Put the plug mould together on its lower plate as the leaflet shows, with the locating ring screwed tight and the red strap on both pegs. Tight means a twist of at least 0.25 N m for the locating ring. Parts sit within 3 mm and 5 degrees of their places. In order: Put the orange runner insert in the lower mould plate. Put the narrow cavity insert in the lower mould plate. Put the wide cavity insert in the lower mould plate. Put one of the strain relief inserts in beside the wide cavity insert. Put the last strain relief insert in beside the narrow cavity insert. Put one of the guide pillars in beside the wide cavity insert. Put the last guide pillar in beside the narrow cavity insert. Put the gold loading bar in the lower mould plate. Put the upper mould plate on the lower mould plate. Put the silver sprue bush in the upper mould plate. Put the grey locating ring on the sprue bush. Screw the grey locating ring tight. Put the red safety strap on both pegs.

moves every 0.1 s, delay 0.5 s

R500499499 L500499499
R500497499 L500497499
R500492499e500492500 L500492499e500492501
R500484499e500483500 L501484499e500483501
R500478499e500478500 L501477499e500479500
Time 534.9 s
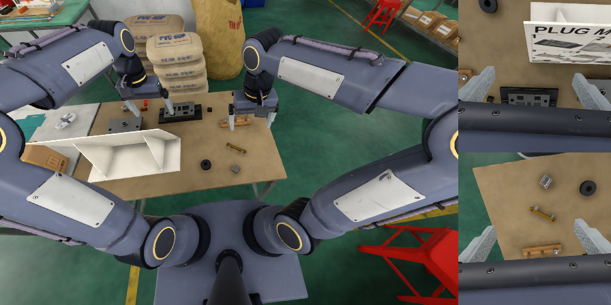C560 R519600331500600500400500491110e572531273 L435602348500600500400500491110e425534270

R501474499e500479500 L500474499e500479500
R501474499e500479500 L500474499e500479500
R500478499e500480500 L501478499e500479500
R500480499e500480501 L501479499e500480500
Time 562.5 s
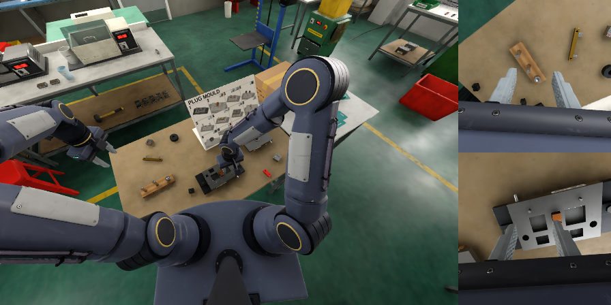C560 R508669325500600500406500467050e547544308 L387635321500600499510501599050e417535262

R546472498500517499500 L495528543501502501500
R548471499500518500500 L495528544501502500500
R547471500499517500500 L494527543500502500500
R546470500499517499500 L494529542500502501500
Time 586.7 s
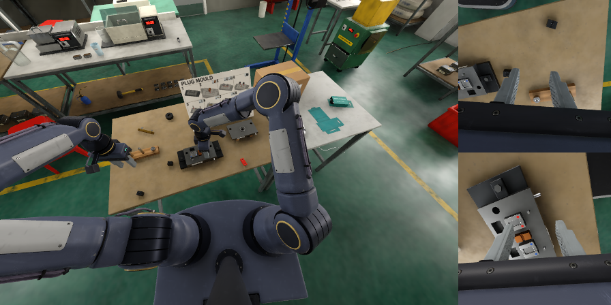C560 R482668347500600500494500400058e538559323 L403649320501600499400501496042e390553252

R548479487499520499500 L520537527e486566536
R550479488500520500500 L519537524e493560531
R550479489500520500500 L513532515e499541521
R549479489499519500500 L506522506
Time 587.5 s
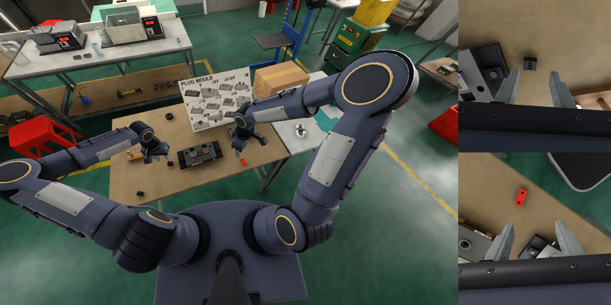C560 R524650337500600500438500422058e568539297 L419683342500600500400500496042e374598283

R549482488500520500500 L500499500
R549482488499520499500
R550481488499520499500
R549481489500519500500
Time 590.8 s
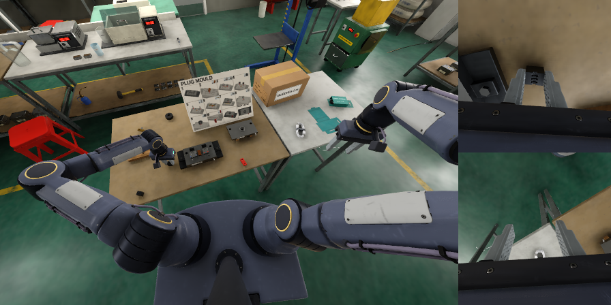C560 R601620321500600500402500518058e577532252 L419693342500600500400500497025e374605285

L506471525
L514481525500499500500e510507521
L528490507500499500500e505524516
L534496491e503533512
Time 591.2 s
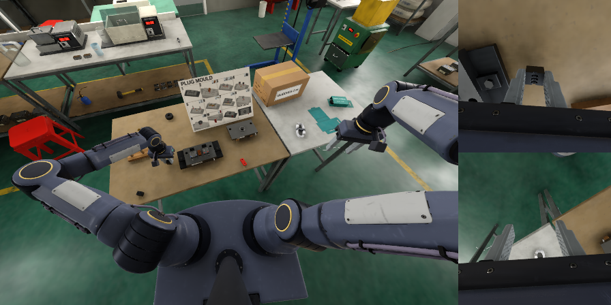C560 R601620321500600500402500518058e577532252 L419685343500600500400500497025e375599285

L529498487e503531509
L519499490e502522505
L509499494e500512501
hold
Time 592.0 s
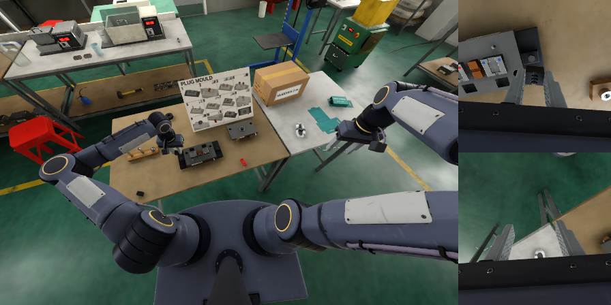C560 R601620320500600500402500518058e577532252 L435673348500600500400500495025e378611294

B502498508
B507493524
B513487541
B518484553
B519483557
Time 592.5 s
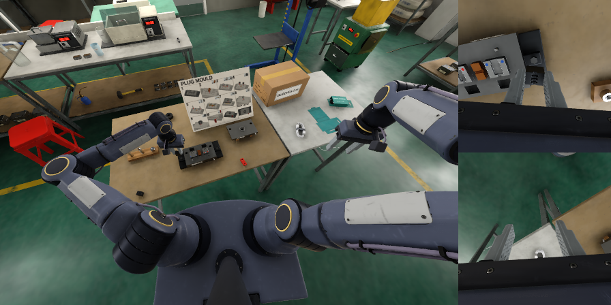C560 R601620321500600500402500518058e577532252 L435673348500600500400500495025e378611294

B518484554
B514487543
L500499498 B508492527
hold
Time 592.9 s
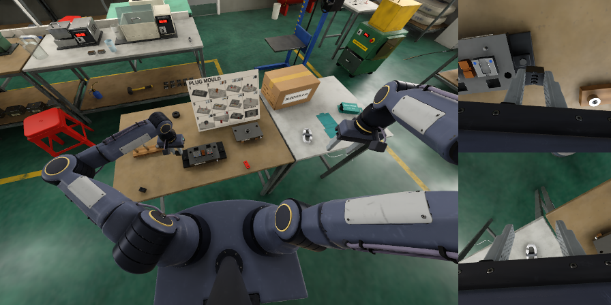C560 R601620321500600500402500518058e576532249 L435673348500600500400500495025e379611296

hold
hold
hold
hold
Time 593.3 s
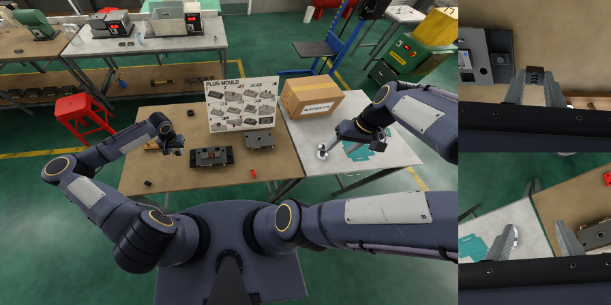C560 R601620320500600500402500518058e577532251 L435673347500600500400500495025e378611293

hold
hold
L492491493
L484481486
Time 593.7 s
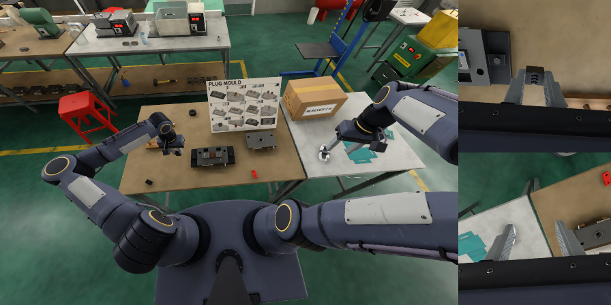C560 R601620320500600500402500518058e577532252 L435673348500600500400500495025e379611294

L477473480
L474468477
L473466474
L473467471e489481462
L476468469e490484460
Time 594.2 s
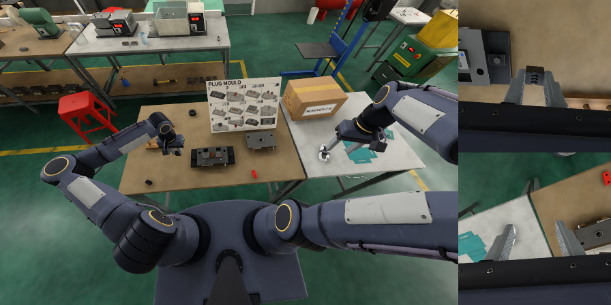C560 R601620320500600500402500518058e577532252 L432670345500600500400500495025e376608289

L478469467e493484459
L479468465e496483457
L480469466e498485457
L479468466e503477453
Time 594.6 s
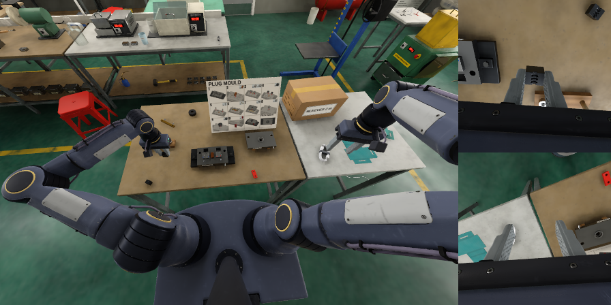C560 R601620321500600500402500518058e577532252 L420655334500600500400500495025e370599273

L481470469e508472455
L485474474e508480464
L489480480e508486473
L493489489e506489484
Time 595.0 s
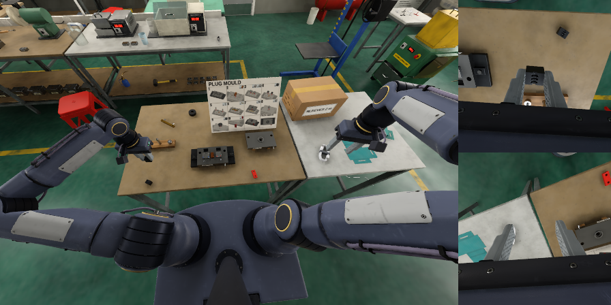C560 R601620321500600500402500518058e577532252 L412643321500600501400500495025e368592254

L498496496e502496494
hold
hold
hold
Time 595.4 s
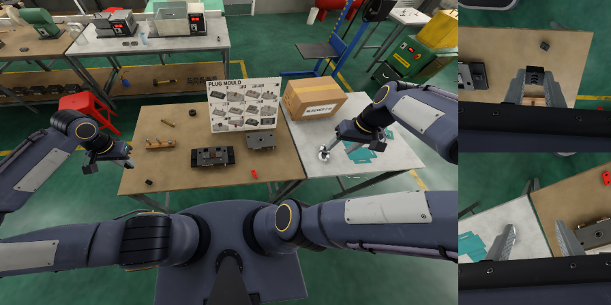C560 R601620321500600500402500518058e577532253 L404632309500600500400500495025e372583238

hold
L500496500
L500493500500499500500e504490499
L500489501500498500500e507484498
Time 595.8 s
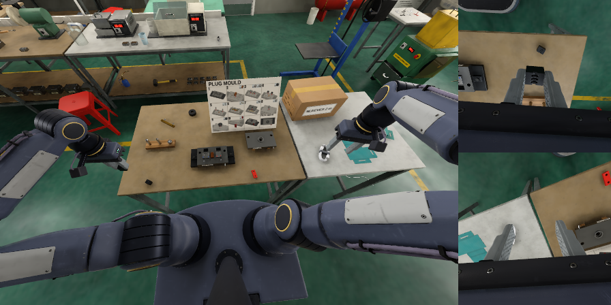C560 R601620321500600500402500518058e577532252 L403630307500600500400500495025e372582236

L501486501500497500500e509481498
L501484502500497500500e511479498
L502482503500497500500e514475498
L504480503500498500500e517472499
L505478504500498500500e520469499
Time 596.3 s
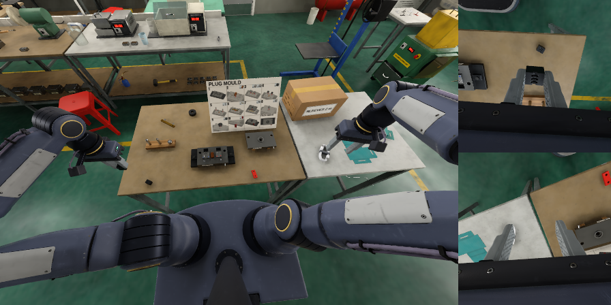C560 R601620321500600500402500518058e577532252 L403626308500600500400500493025e374578236

L507478506500497500500e524467501
L509479508e528465502
L510480509500498500500e531465504
L511482509e534466505
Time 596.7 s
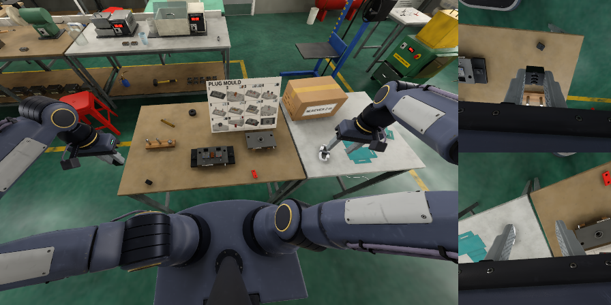C560 R601620321500600500402500518058e577532252 L404619309500600500401500489025e380567235

L513484510e538467507
L515486512e542468509
L517487514e545470512
L520490516e546474516
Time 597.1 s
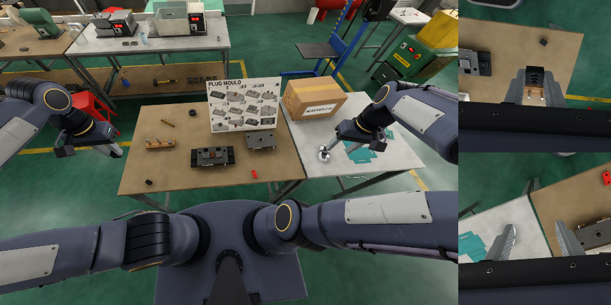C560 R601620321500600500402500518058e577532252 L407610313500600499401500486025e392552236

L522493519
L526497523501501500500e534486524
L531503526501502500500e528491528
L533512529500503500500e524495533
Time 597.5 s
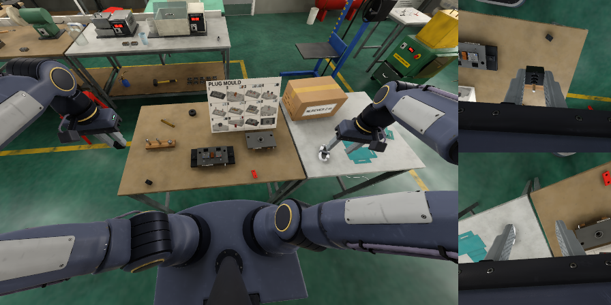C560 R601620321500600500402500518058e577532252 L415604320500600500401500485025e411537241

L536520531501504500500e521499536
L537530532501503500500e518502539
L538539531501502500500e516506543
L536546528501502499500e514509544
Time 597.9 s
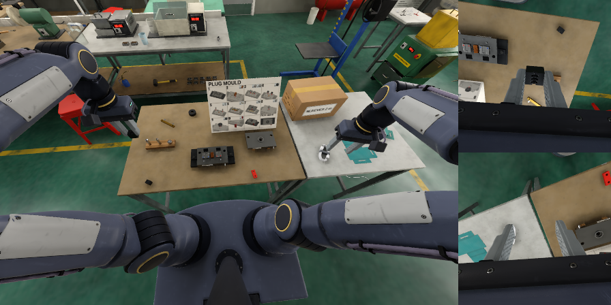C560 R601620321500600500402500518058e577532252 L427604331500600500401500488025e427530252

L532548522e512512541
L528548516e512513537
L524545511501500500500e512514533
L520541507e511514529
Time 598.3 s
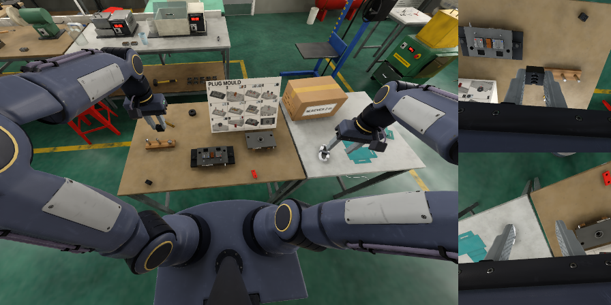C560 R601620321500600500402500518058e577532252 L442617343499600499400499492025e436531270

L517537505501499500500e511513525
L514531502e510512521
L511525501500499500500
L508519500
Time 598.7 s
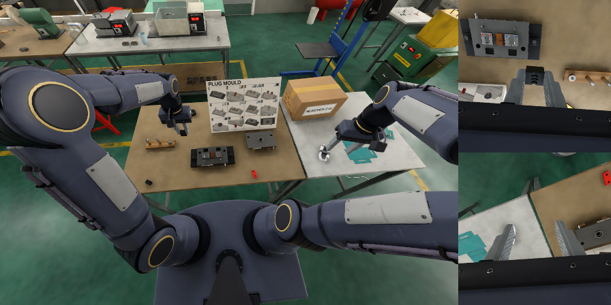C560 R601620321500600500402500518058e577532252 L456641352500600499400500493025e441537287

L506513499501499500500
L503508498
L501502499
hold
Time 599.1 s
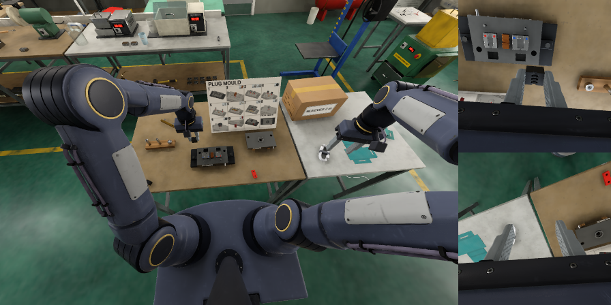C560 R601620320500600500402500518058e577532252 L462654354500600499400500491025e446542297

hold
hold
hold
L498499499
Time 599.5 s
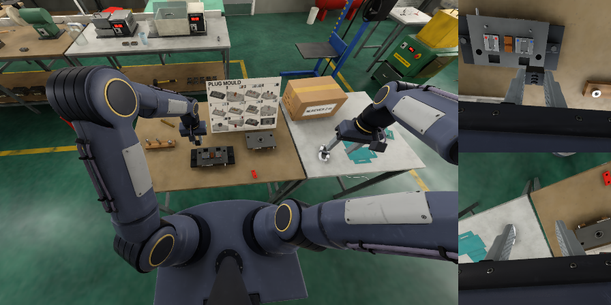C560 R601620320500600500402500518058e577532252 L463657354500600500400500490025e448544299

hold
L498499499
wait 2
L503509503
L506521507
L508531510
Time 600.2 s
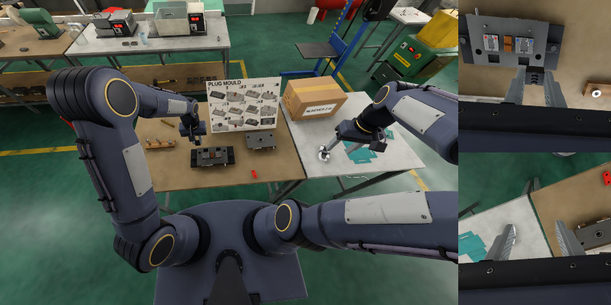C560 R601620320500600500402500518058e577532252 L463657354500600500400500490025e447544299

L509534512
L509536510
L507533507
L503524503
L500515500
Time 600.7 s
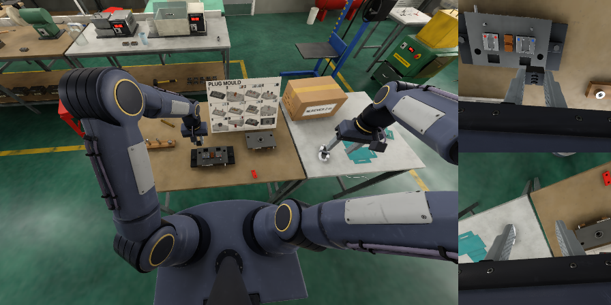C560 R601620321500600500402500518058e577532252 L465666357500600500400500490025e450549306

L499507499
L499501499500501500500
hold
L500499499
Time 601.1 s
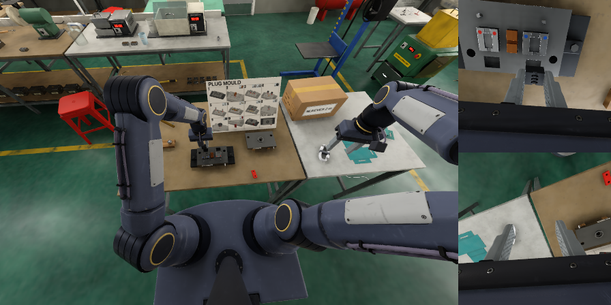C560 R601620320500600500402500518058e577532252 L468680360500600500400500490025e454559314

hold
hold
L500501499
L500502499500499499500
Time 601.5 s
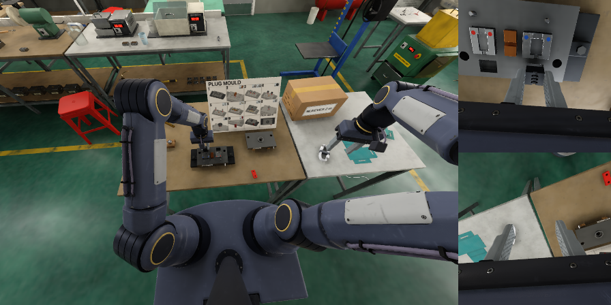C560 R601620320500600500402500518058e577532252 L468682360500600500400500491025e454560315

L499503499
L499503499
L500504499
L500504499
L500506499
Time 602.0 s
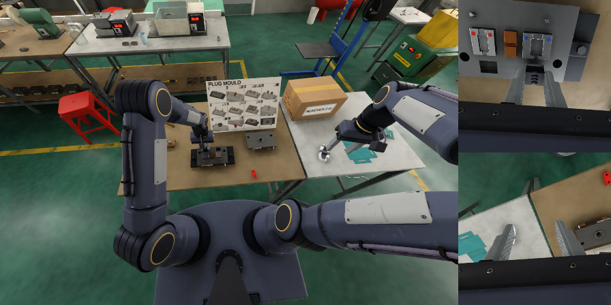C560 R601620320500600500402500518058e577532252 L468683360500600500400500491025e454561316

L500507499
hold
hold
hold
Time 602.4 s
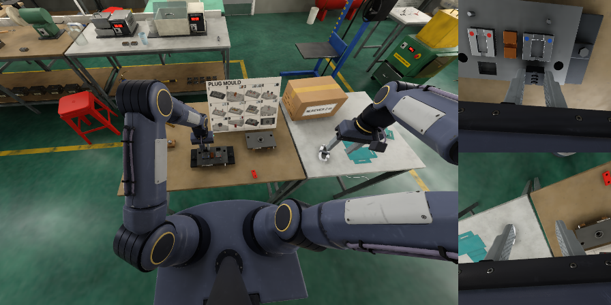C560 R601620320500600500402500518058e577532252 L468685360500600500400500490025e455562317

L500500499500500500517
hold
hold
hold
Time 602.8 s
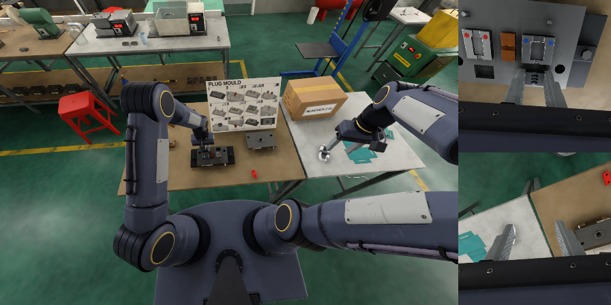C560 R601620320500600500402500518058e577532252 L468687360500600500400500490025e455563318

hold
hold
L499492499
L499479499
L491473494501502500500
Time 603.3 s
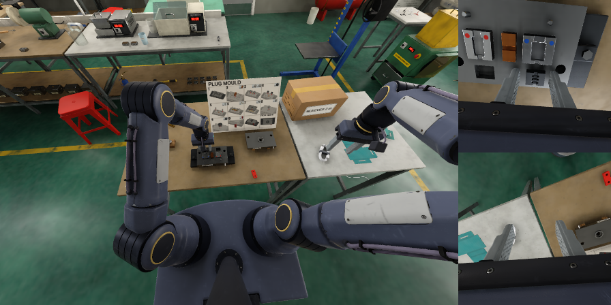C560 R601620320500600500402500518058e577532252 L469687360500600500400500490042e455563318

L476475486500504500500
L464482478500506500500
L457491474500508500500
L456497472500508500500
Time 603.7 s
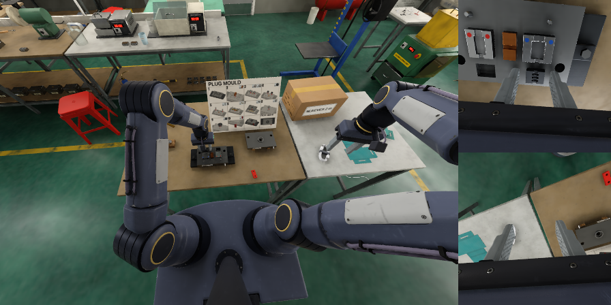C560 R601620320500600500402500518058e577532252 L468683360500600500400500490042e454561316

L456499472500508500500
L456499472500508500500
L457500471499508500500
L458500471499508500500
